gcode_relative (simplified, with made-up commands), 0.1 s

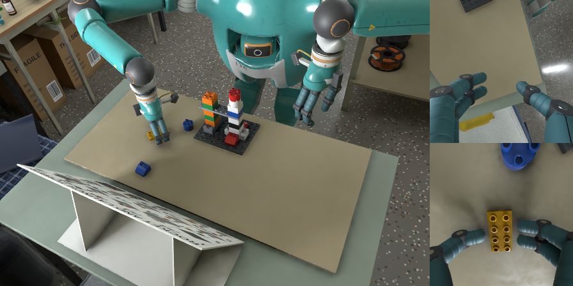R 467 -197 11, 0 0 -100, 68 74 0, 41, tips 0 -30 129, 12 28 131, -12 28 131. L 435 248 202, 0 0 -100, -87 50 0, 43, tips 0 31 145, 12 -29 147, -12 -29 147. Base. Camera 1056 305 784, -59 -31 -75, -38 92 -8

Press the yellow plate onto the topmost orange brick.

T1 G91 G1 X0.1 Y-0.1 Z-1.1 A0.0 B0.0 C0.0 S41.0
T2 G91 G1 X0.0 Y0.0 Z0.0 A0.0 B0.0 C0.0 S43.3
